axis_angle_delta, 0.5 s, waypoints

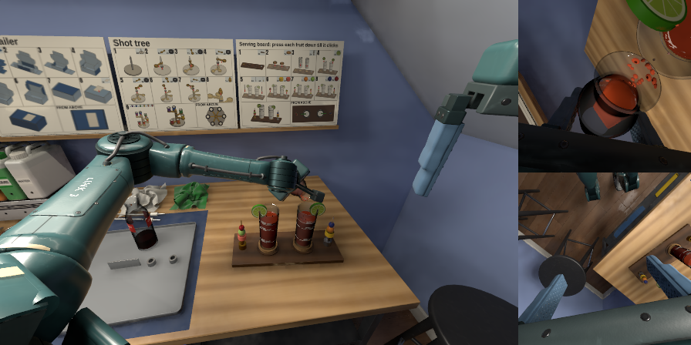R 338 -101 406, 0 0 -100, 0 100 0, 110. L 624 164 189, 82 6 -57, -52 48 -70, 58. Base. Head 26 29. Camera 112 40 509, 79 38 -48, 43 -90 0

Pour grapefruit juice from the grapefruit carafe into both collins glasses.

right position: 0.0 0.0 0.0
left position: 0.0 0.0 0.1; rotation: 0.63 -0.78 0.00 0.2; gripper: 4.6
